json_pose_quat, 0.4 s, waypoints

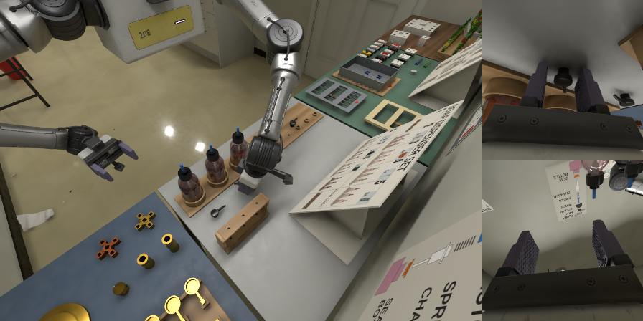R 288 -328 150, 97 25 1, -25 97 0, 74. L 516 -70 21, -24 -10 -97, 39 -92 0, 40. Base. Camera 789 -329 608, -47 41 -78, 69 73 -3
{"right": {"position": [0.288, -0.328, 0.150], "rotation": [0.704, -0.088, 0.699, 0.089], "gripper": 0.074}, "left": {"position": [0.516, -0.070, 0.021], "rotation": [0.026, 0.972, 0.197, -0.127], "gripper": 0.040}, "base": [0.000, 0.000, 0.000]}

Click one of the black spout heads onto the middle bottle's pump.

{"right": {"rotation": [0.704, -0.088, 0.699, 0.088]}, "left": {"gripper": 0.000}}
